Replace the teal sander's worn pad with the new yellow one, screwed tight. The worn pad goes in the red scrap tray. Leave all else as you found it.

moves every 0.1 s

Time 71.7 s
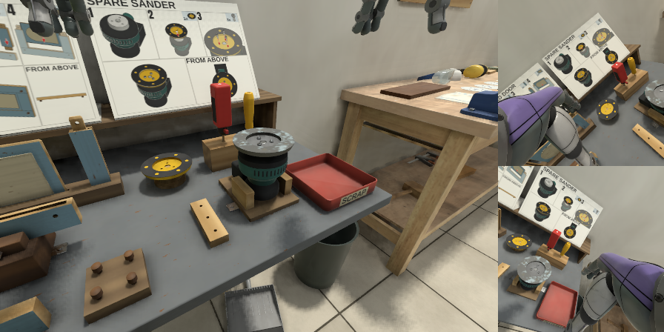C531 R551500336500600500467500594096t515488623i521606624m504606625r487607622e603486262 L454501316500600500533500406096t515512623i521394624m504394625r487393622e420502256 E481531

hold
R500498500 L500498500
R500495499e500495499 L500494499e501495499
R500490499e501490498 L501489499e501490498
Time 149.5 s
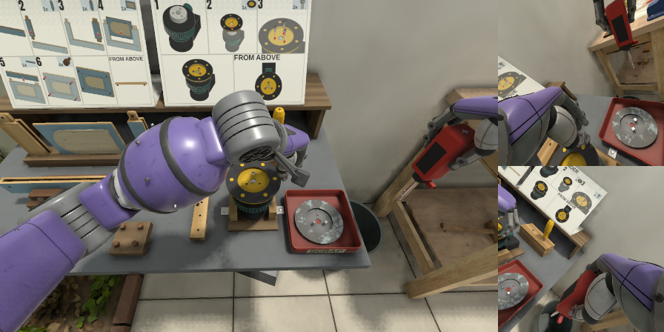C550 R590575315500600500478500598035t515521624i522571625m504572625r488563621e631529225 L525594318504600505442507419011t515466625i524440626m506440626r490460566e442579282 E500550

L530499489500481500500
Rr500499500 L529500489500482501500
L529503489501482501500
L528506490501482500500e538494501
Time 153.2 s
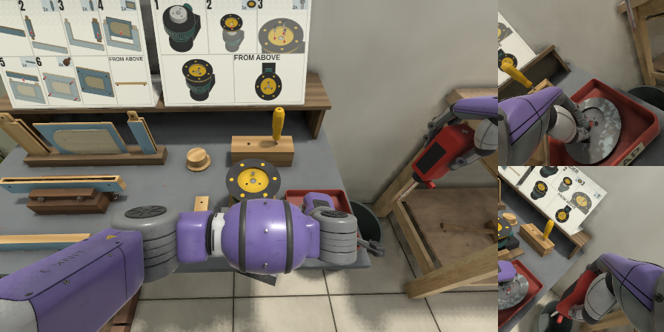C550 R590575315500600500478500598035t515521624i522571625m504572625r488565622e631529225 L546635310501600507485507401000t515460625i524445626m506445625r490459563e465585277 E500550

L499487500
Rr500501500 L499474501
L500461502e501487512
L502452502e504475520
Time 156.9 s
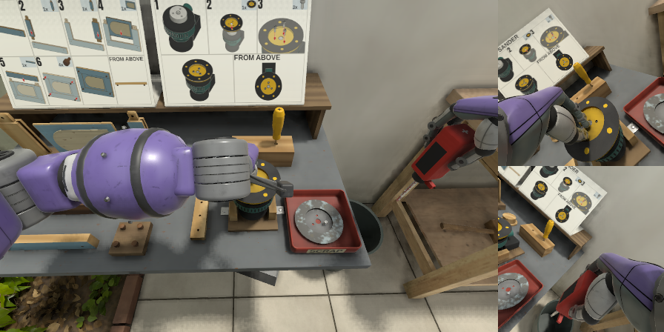C550 R590575315500600500478500598035t515521624i522571625m504572625r488564621e631529225 L502602317501600507489507401002t515461625i524444626m506444626r490460563e423564285 E500550

Lt500502500i500498500m500497500
Lt500503500i500496500m500496500
Lt500505500m500496500r500500501
Lr500500502
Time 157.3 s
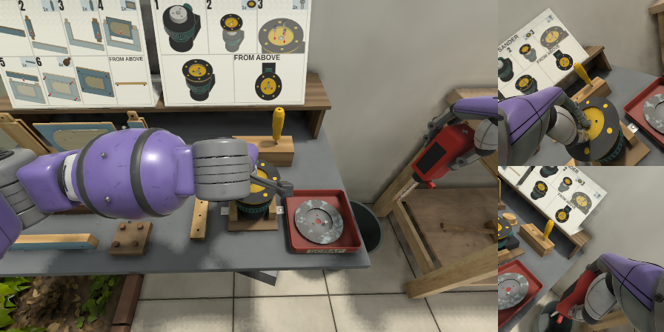C550 R590575315500600500478500598035t515521624i522571625m504572625r488564621e631529225 L502602317501600507489507401008t515464625i524441626m506440626r490460563e423564285 E500550

Lt500503500m500500499r500500503
Lt500502499i500500499
hold
Lm500501500
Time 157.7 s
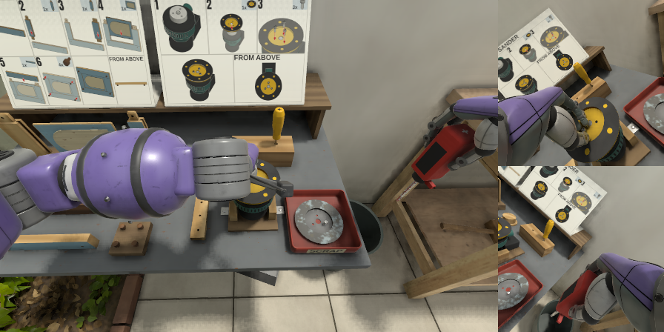C550 R590575315500600500478500598035t515521624i522571625m504572625r488564621e630529225 L502602317501600507489507401011t515465624i524440625m506440625r490460566e423564285 E500550

L500494499t501502500
L501486500e501491505
L504483500500501500500t500500501
L508484499500503500500
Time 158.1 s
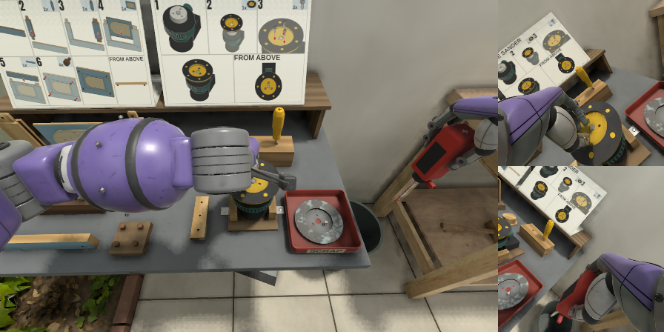C550 R590575315500600500478500598035t515521624i522571625m504572625r488564621e631529225 L503597317501600507488507401012t515467624i524440625m506441625r490460566e424561287 E500550

L519488497500508500500
L534495495500513500500
L545499494500516500500e529498512
L549499493500518500500e532496512
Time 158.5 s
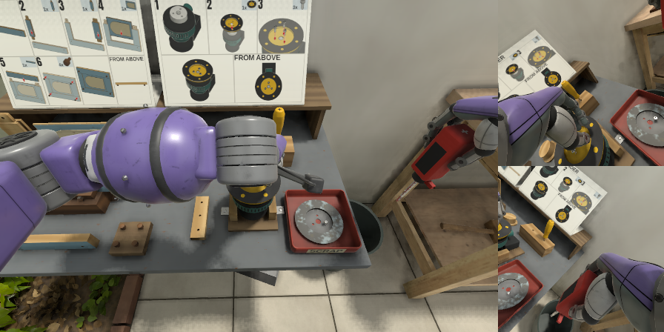C550 R590575315500600500478500598035t515521624i522571625m504572625r488564621e631529225 L517594315502600507471507405011t515466625i524440625m506441625r490460566e434560291 E500550

L549499493500518500500e532497509
L548500493500518499500e531498507
L548502493500519499500e530498505
L548507494500519499500e532500503
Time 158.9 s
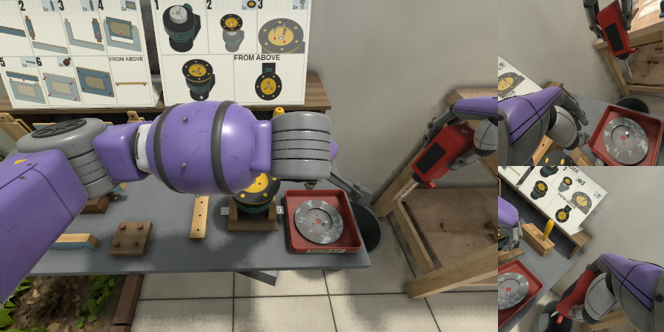C550 R590575315500600500478500598035t515521624i522571625m504572625r488564621e631529225 L538594312503600506445507417011t515466625i524440625m506441625r490460566e448558295 E500550

L542518496500516499500
L531533497500512499500
L517545497500507499500
L506553497500503499500e502525488
